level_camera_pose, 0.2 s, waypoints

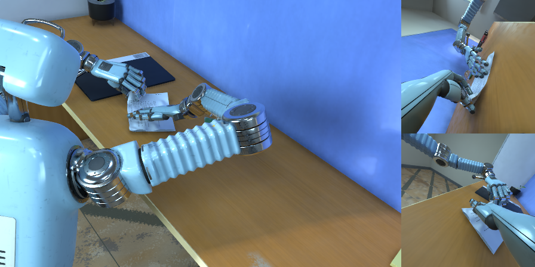R -79 756 1014, -9 97 -23, -74 9 67, 54, tips 57 140 60, 29 204 87, 4 218 92, -19 206 88, -44 176 76. L -177 724 1209, 42 88 21, -84 29 45, 27, tips 16 -67 126, 24 -111 127, 6 -111 127, -12 -112 122, -28 -115 106. Camera 750, 5 58 81, 100 -9 0
R480689504491597477426509567054t500500500i500500500m500500500r500500500l500500500 L456681552542588521416529545027t500500500i500500500m500500500r500500500l500500500

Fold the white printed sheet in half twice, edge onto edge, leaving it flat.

R481690503493596474426513567053t500500499i500499501m499497504r497497505l499500501 L457681552542588521416529545020t500496500i500505500m500505500r500505500l500505500
